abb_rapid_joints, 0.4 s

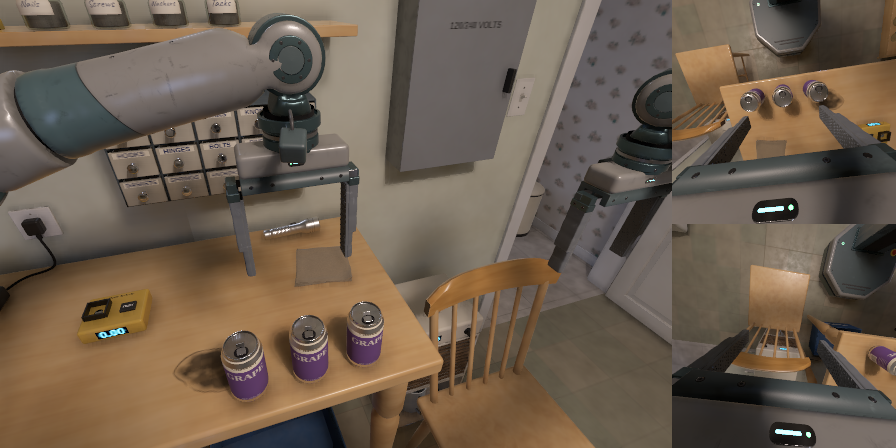R joints 54 83 -29 108 94 -115 23, 434 -577 1098, 0 0 -100, 0 100 0, 128. L joints 104 4 -78 92 105 -102 91, 513 -94 1155, 0 0 -100, 0 100 0, 128. Torso joints 714. Camera 139 -31 1459, 79 -25 -55, -30 -95 0
T_ROB_R: MoveAbsJ [53.6,83.4,-28.6,107.8,94.1,-115.1,23.3], vmax, fine, tool0;
T_ROB_R: g_MoveTo 128.0;
T_ROB_L: MoveAbsJ [104.0,4.1,-78.5,92.4,104.7,-101.6,91.2], vmax, fine, tool0;
T_ROB_L: g_MoveTo 128.0;
Set_torso [714.3];

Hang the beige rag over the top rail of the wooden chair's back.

T_ROB_R: MoveAbsJ [69.3,72.1,-45.4,107.6,91.1,-115.3,36.0], vmax, fine, tool0;
